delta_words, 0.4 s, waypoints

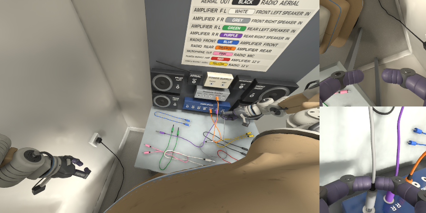R 420 620 411, -54 81 24, -82 -56 5, 0, tips 0 -8 129, 0 8 130. L -328 537 100, 11 98 18, -85 0 53, 21, tips 0 19 130, 0 -19 131. Base. Head -26 50. Camera 712, 0 77 64, 100 0 0

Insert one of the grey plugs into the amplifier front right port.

R right 3 up 2 away 19 tipaway 0t500515490i500477483 L left 1 open 1t500500500i500500500 E500500
